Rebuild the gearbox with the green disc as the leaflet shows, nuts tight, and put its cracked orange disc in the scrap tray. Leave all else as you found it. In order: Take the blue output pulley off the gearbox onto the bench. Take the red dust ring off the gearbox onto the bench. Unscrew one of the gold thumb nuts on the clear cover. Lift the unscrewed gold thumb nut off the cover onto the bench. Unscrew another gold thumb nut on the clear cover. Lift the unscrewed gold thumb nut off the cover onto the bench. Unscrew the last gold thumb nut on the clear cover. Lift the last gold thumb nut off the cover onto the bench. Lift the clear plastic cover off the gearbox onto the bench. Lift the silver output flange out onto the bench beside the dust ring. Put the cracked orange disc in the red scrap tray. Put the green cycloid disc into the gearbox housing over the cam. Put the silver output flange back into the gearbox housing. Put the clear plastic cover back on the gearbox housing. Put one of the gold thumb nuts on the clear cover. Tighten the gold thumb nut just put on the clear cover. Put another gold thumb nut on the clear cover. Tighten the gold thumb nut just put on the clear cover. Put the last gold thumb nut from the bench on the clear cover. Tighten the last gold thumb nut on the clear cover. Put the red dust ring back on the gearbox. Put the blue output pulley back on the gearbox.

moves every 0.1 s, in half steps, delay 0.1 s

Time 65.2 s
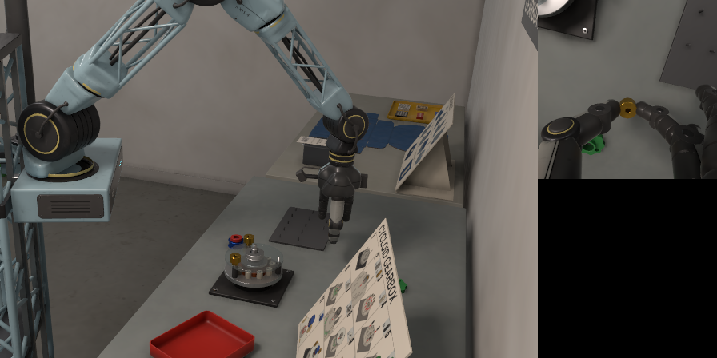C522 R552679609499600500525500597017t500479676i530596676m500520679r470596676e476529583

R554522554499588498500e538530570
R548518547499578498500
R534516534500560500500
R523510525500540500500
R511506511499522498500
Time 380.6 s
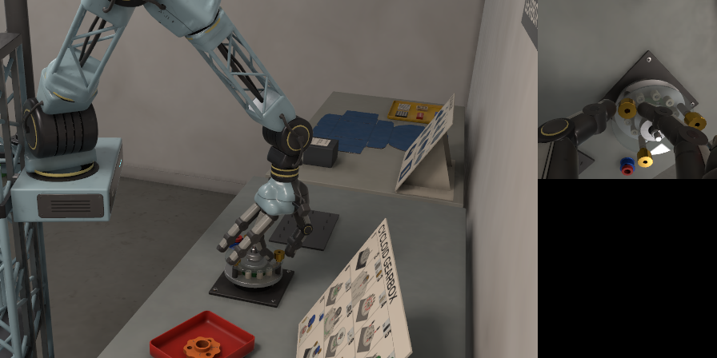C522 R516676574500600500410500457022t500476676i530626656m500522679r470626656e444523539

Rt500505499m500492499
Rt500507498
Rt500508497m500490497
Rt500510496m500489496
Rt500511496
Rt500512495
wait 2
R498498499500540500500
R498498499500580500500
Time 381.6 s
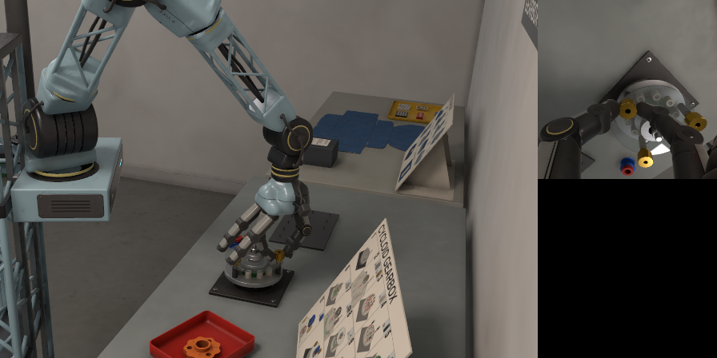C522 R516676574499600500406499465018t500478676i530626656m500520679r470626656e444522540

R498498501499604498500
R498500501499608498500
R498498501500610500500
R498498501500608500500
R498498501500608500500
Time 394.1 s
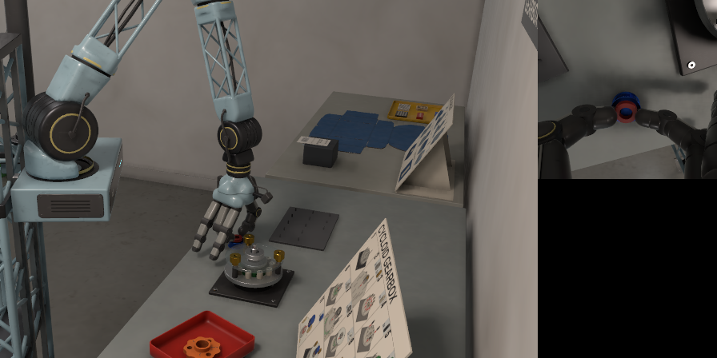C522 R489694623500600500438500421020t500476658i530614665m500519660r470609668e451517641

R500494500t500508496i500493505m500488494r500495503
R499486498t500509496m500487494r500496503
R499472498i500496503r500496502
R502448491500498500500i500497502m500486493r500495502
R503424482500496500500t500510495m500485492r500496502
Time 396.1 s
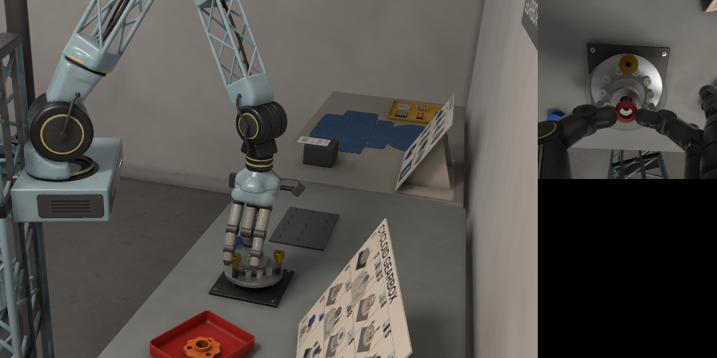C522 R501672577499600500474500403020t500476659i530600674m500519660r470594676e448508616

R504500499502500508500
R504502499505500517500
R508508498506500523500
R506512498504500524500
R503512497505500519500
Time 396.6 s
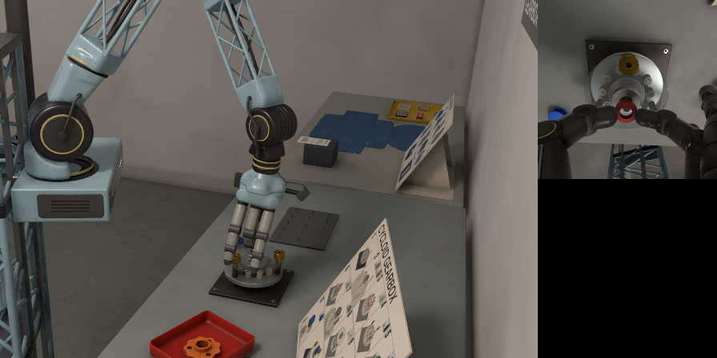C522 R502673577488599503474500404020t500476659i530600675m500519660r470594676e456513618

R504510499504500513500
R502510499
R502508499
R498506501
R496502501
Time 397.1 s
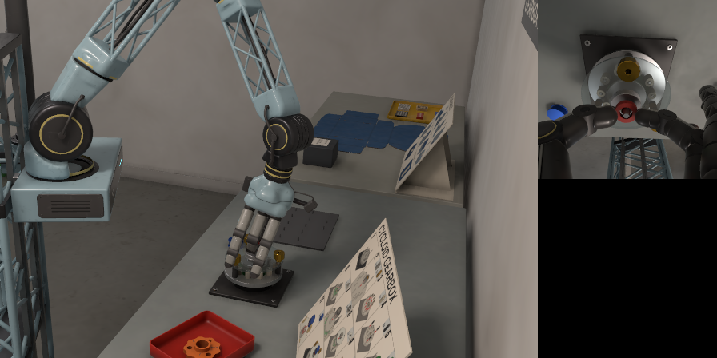C522 R503675577480598505474500404020t500476659i530600675m500519660r470594676e461517619

R492502502
R492502502
R494502502498498494500
R496500501496498487500
R496498501494500479500
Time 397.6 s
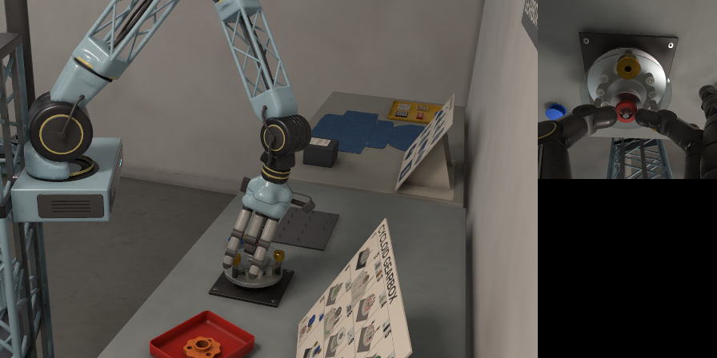C522 R502676577483598504474500403020t500476659i530600675m500519660r470594676e458515618

R496500501494500477500
R498504501494500479500
R500508500495500483500
R500510500
R500510500
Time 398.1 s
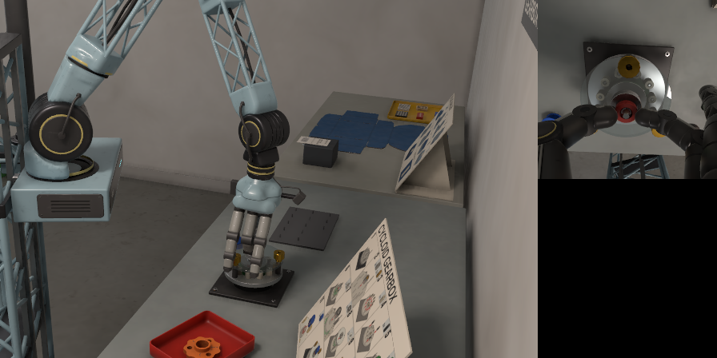C522 R502677577499600500474500403020t500476659i530600675m500519660r470594676e452510616

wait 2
Rt500508496i500499500m500487494
Rt500503499m500495498
Rt500499500i500501500m500500501
Ri500501500m500501500
Rt500499500
R500502500t500498500m500502500
Rt500496500m500504500
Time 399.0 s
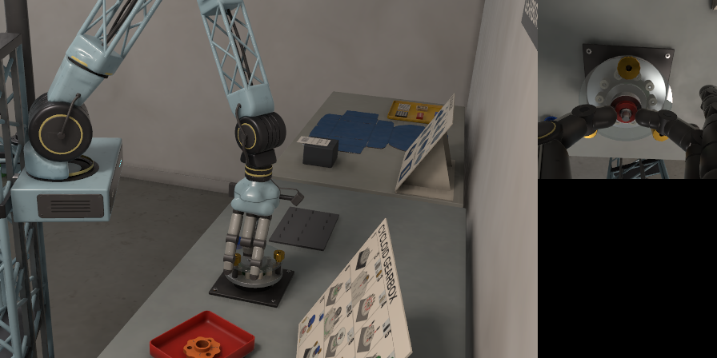C522 R502678577500600500474500403022t500475658i530600675m500520660r470594676e452511616

Rt500493500i500508495m500508500r500510495
Rt500496500i500513492m500506500r500519489
Rt500499500i500514491r500520488
Ri500513491r500519487
Ri500510492r500513490
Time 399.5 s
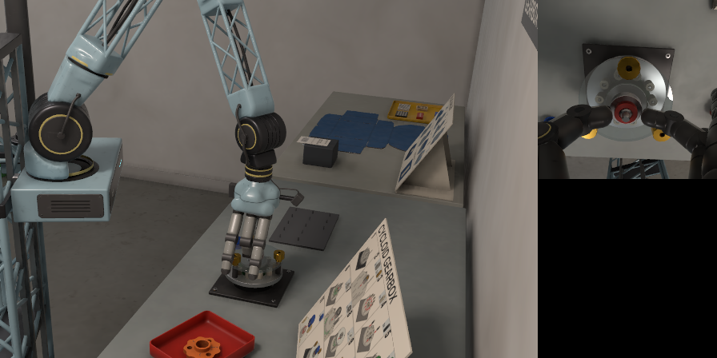C522 R502678577500600500474500403033t500471658i530616664m500527660r470618662e453511615

Rt500501500i500509493r500509493
Rm500499500
hold
Ri500505496
hold
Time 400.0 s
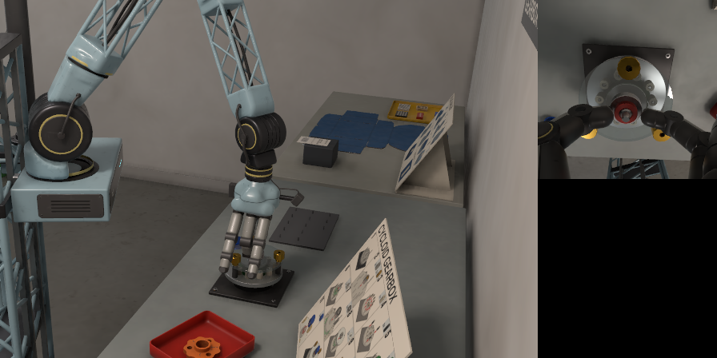C522 R502678577500600500474500403032t500471658i530622660m500526660r470624657e453511615

R500490500
R500480500
R500474500
R500478500
R500486500
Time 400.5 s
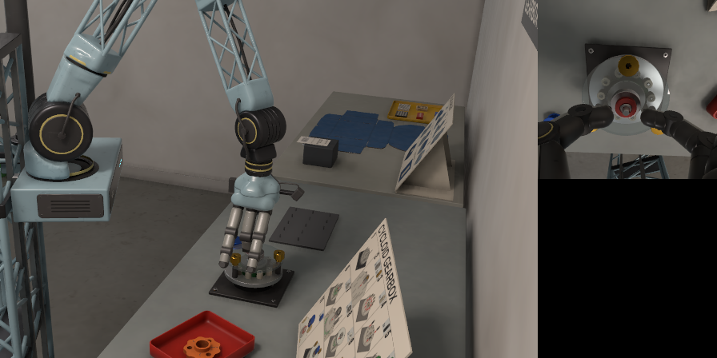C522 R502673577500600500474500403032t500471658i530625657m500526660r470624657e449509616

hold
hold
hold
Rt500498502m500503502
Rt500485512m500516512
Rt500463520m500539519
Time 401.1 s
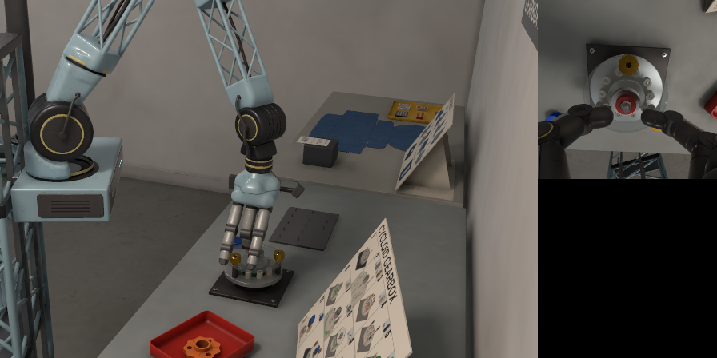C522 R502673577500600500474500403048t500464665i530625657m500535668r470624657e448508616

Rt500448517m500549516
Rt500450506m500543506
Rt500469499m500529499
Rt500484497
Rt500494498
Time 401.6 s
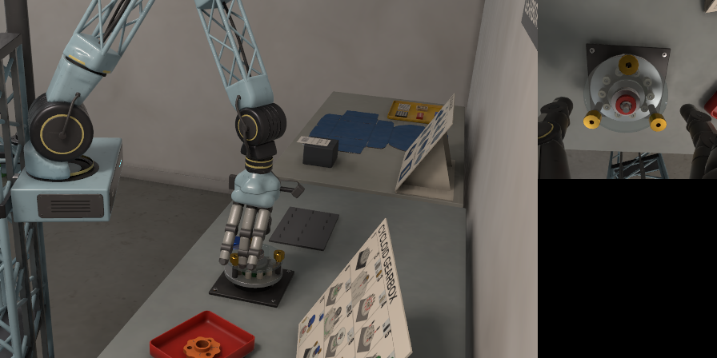C522 R502673577500600500474500403152t500410677i530625657m500589679r470624657e448508616

hold
R500490500t500502500m500497500
R500472500t500506500m500493500
R498454507500494500500t500509500m500490500
R495448520500482500500t500510499m500490499
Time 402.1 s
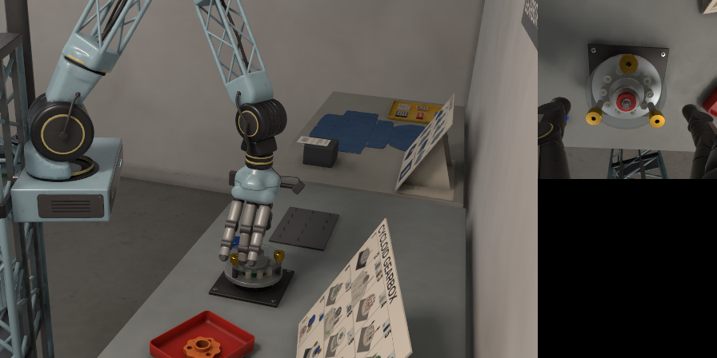C522 R501668578500600500475500403146t500414677i530625657m500583679r470624657e444506616

R490460540500464500500t500509499m500490499
R485482560500448500500t500508499m500490499
R481502574500438500500t500507500m500490500
R478514579501434502500t500507500m500489500
R478518577501432502500t500507500m500489500
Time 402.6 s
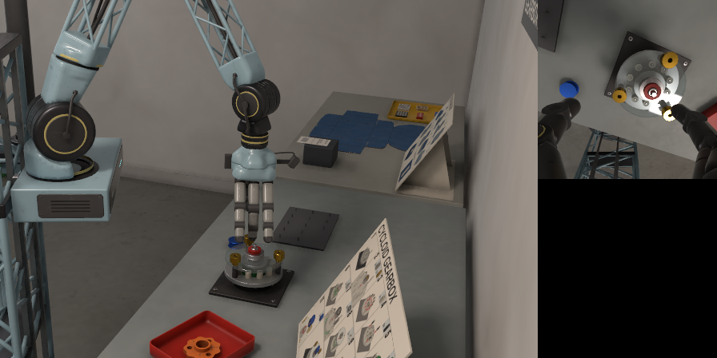C522 R497664594500600499525500403115t500427676i530625657m500565678r470624657e433502617

R479520576500434500500t500507500m500488500
R480520576502434499500t500508499m500488500
R479518576502434499500t500508499m500488500
R479522574502436501500t500509500m500489500
R480528572502438499500t500509500m500489500
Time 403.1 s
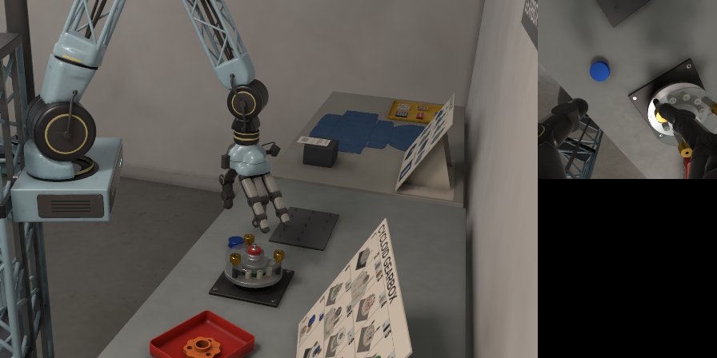C522 R493669612500600499571500429089t500437676i530625657m500550678r470624657e432501619

R484540562502446501500t500509500m500488500
R487554551502456499500t500509500m500489500
R491562534500470500500t500509500m500495500
R495556518500484500500t500510500m500496500
R498538507t500511500
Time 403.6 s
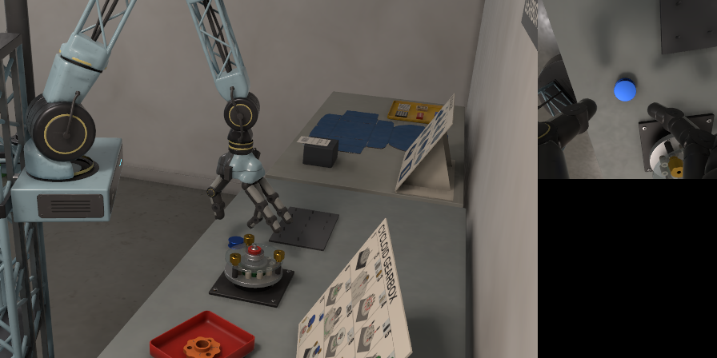C522 R490682623500600499591500458065t500449676i530625657m500537678r470624657e442507624

R498518501t500512500
Rt500503500i500499501m500494499
Rt500513497i500496503m500478494r500495504
Rt500502500i500500499m500501500r500501500
R500502500i500501499m500504501
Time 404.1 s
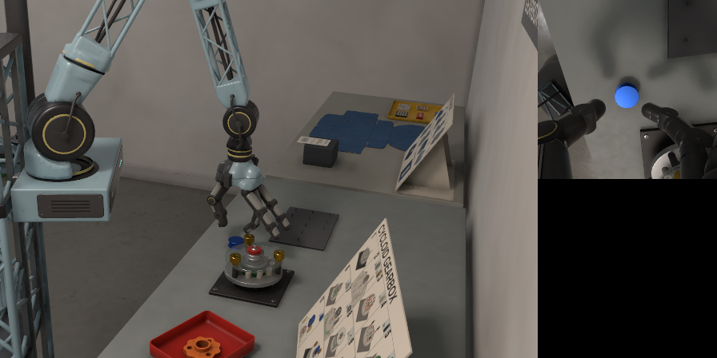C522 R489684623500600499591500458038t500463675i530622659m500523675r470622659e445508624

R500516500t500500501m500512503
R500530500
R500538500
R500538500
R499534498
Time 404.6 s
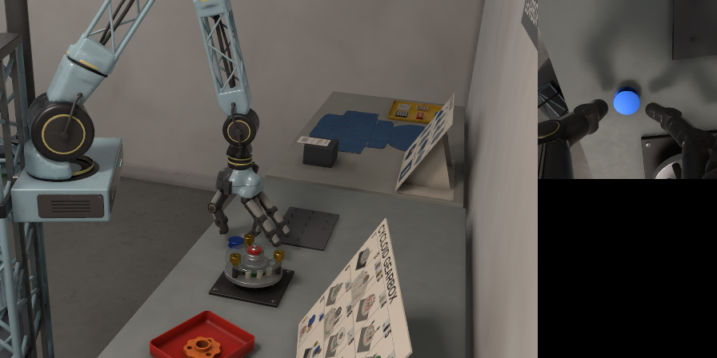C522 R489692623500600499591500458049t500462676i530625657m500535678r470624657e452512625

R499526498
R500514500502500499500
hold
hold
hold
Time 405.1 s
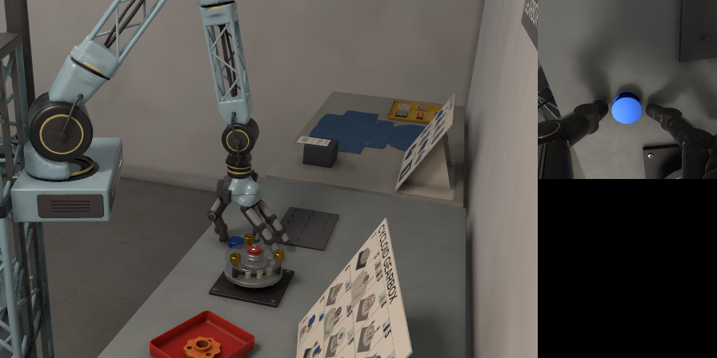C522 R489695623500600500591500458049t500462676i530625657m500535678r470624657e456515623

Rt500501500m500498500
Rt500505500m500495500
hold
Rt500505500m500495500
Rt500505500m500495500
Rt500504500m500495500
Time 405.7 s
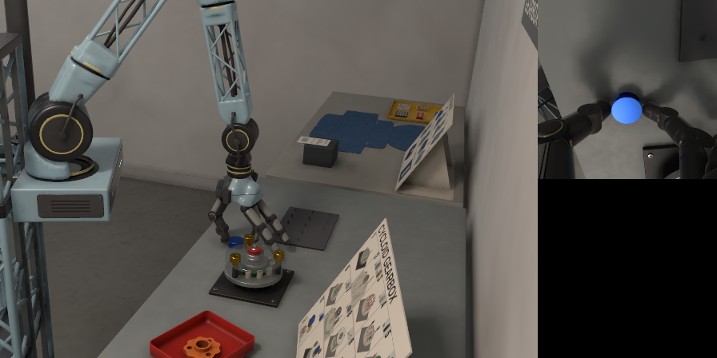C522 R489695623500600500591500458038t500468676i530625657m500529678r470624657e456515623

Rt500504500m500495500
Rt500504500m500495500
Rt500505499i500499501m500491498r500499501
Rt500518494i500494505m500472489r500494505
Rt500530487i500493506m500456476r500493506
Rt500533484i500492506m500453472r500492506
R500496500t500534484i500492506m500452472r500492506
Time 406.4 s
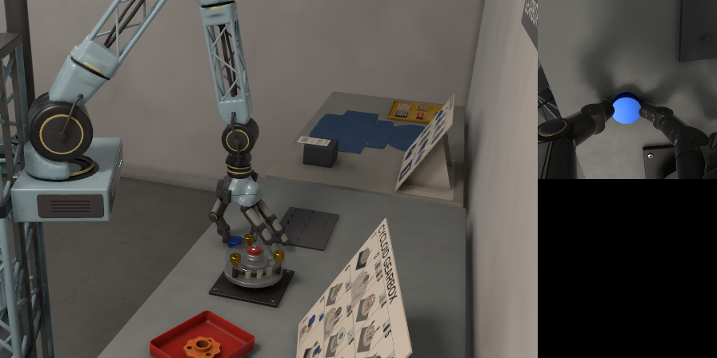C522 R489695623500600500591500458029t500472675i530619662m500524677r470619662e456515623

R500484500t500533485i500492506r500492506
R499464498i500492505m500451472r500492505
R501438489500502500500i500492505r500492505
R506416478500504500500i500492505r500492505
R513412457500510500500i500492505r500492505e419454483
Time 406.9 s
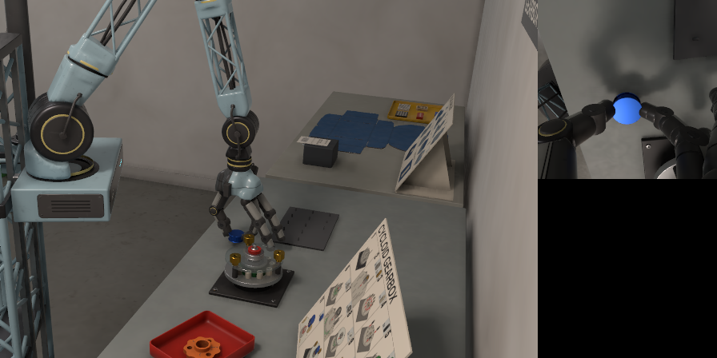C522 R489686622500600500590500457028t500473675i530607670m500524677r470607670e445508622

R519418435498514501500i500492505r500492505e432464473
R526438412498520501500i500493503r500493504e459476466
R530456398498522501500e484488463
R530470390501524502500e501496465
R530474392500524500500i500497501
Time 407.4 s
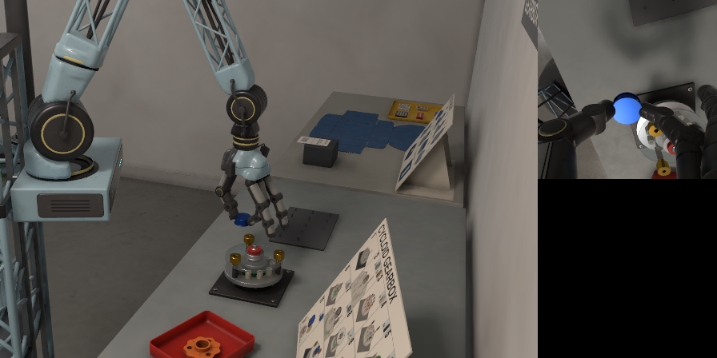C522 R495669603500600500583500444028t500473675i530597675m500524677r470597676e435502613

R528480393498524501500
R527486401498522501500
R521500424498516501500
R513510449498510501500
R506510476
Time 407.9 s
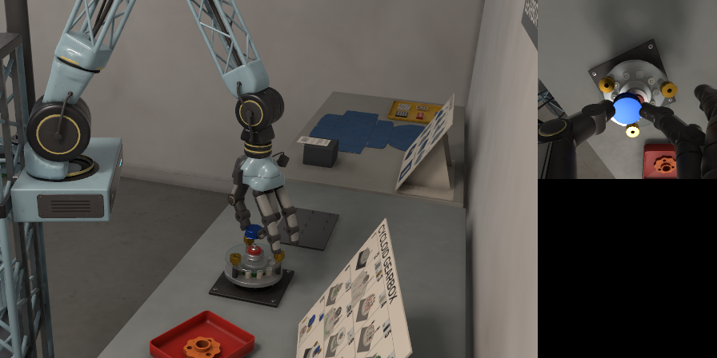C522 R501666579499600501572501430028t500473675i530594676m500524677r470597676e440504606

hold
hold
hold
R501504502
R501506502
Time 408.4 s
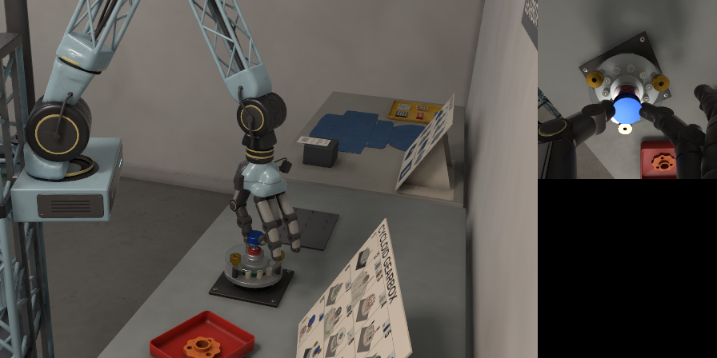C522 R502667577499600500571500430028t500473675i530594676m500524677r470597676e441504607

R501512502
R500514500
R500518500
R500516500
R500516500
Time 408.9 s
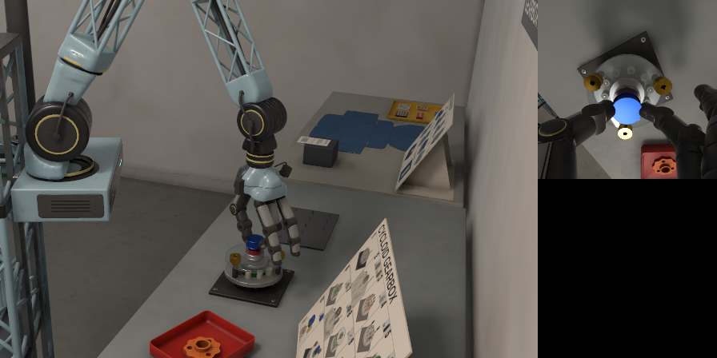C522 R502671578499600500571500430028t500473675i530594676m500524677r470597676e445506606

R500516500
R500516500
hold
hold
R500508500
R500502500
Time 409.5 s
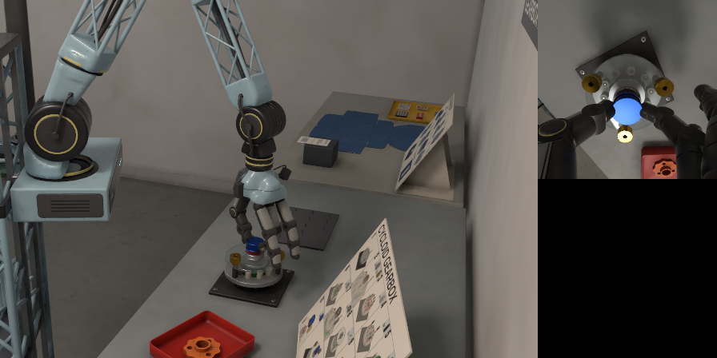C522 R502672578500600500571500430028t500473674i530594676m500524677r470597676e445506606

R500498500
R500494500
R501492502
hold
R500496500
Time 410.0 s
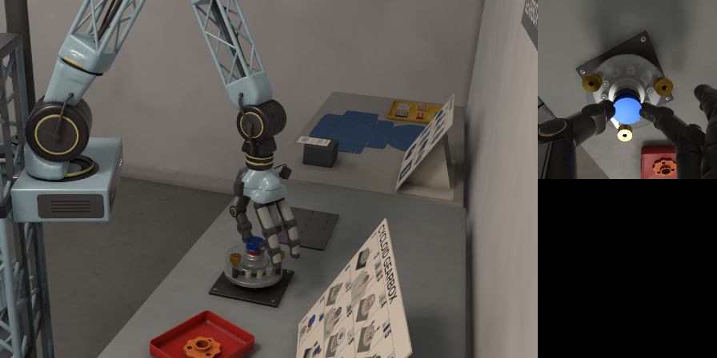C522 R502671578500600500571500430028t500473675i530594676m500524677r470597676e444505606

hold
R500496500
hold
R500498500t500517494m500473489
R500500500t500499500m500499500
Rm500500501
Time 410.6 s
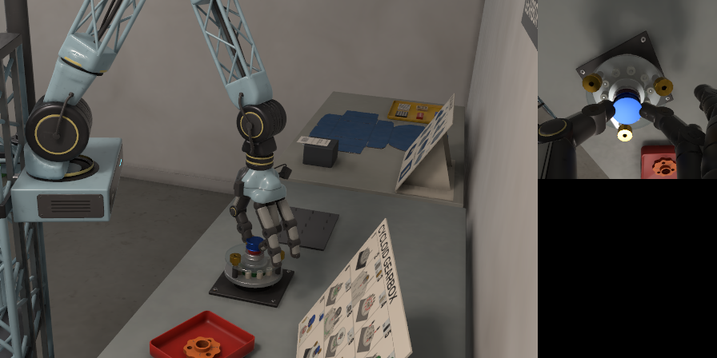C522 R502671578500600500571500430029t500472675i530594676m500525678r470597676e445505606

Rm500500499
R500500500t500500499m500500499
Rm500500499
R500492500t500496500i500502499m500504500r500502499
R500474500t500490501i500514493m500510500r500514492
R500452500t500484501i500520489m500513500r500517490
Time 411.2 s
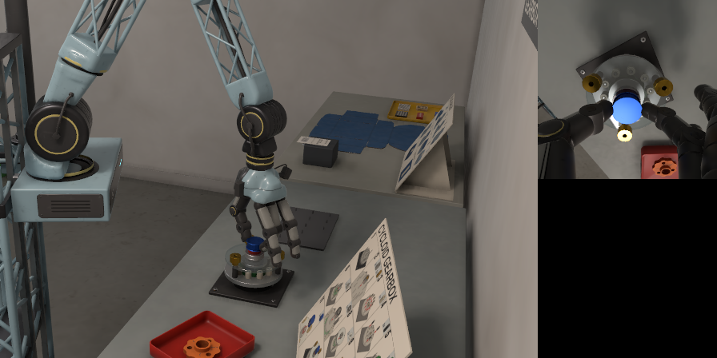C522 R502670578499600500571500430037t500468675i530595676m500529678r470598675e443505606

R500434500t500484501i500517490m500513500r500516490
R498424501i500515489m500511500r500513490
R500420500t500494500i500512491r500511491
R500430500t500498500i500509493
R502446499i500505496r500505495
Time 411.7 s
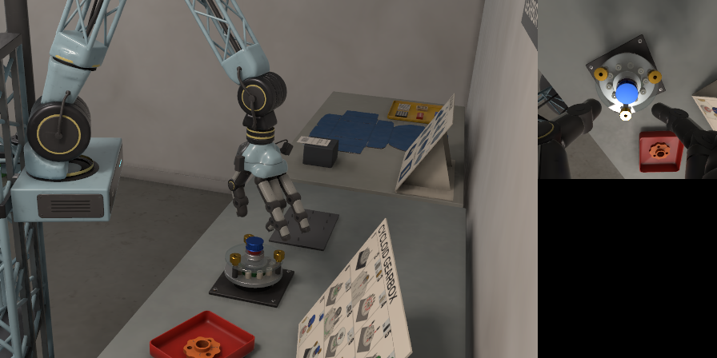C522 R502653578500600500571500430069t500452676i530621660m500545678r470621660e427498605

R500468500i500502498
R500486500
hold
Rr500501500
hold
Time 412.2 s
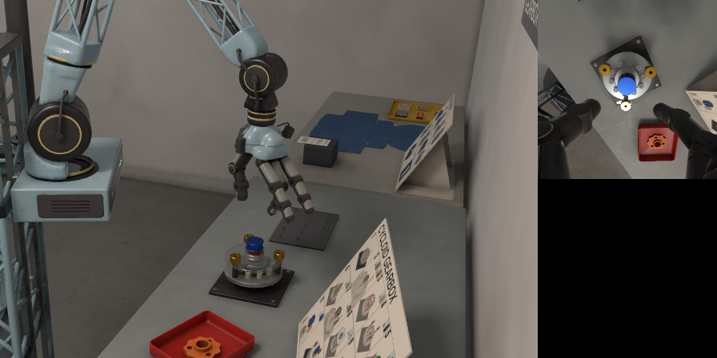C522 R502647578500600500571500430070t500452676i530624657m500546678r470625656e423497605

hold
hold
hold
hold
hold
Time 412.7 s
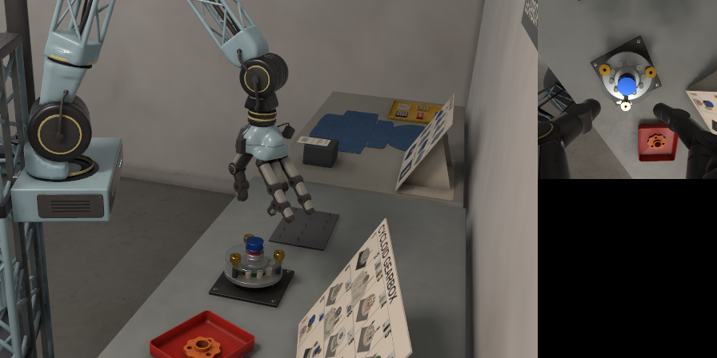C522 R502647578499600500571500430070t500452676i530624657m500546678r470625657e423497605

hold
hold
hold
hold
hold
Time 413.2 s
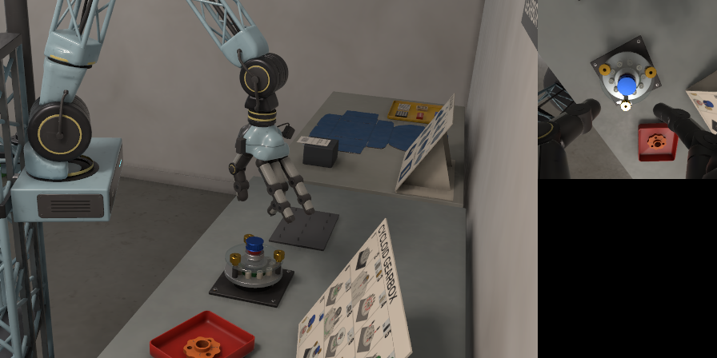C522 R502647578499600500571500430070t500452676i530624657m500546678r470625657e423497605

done
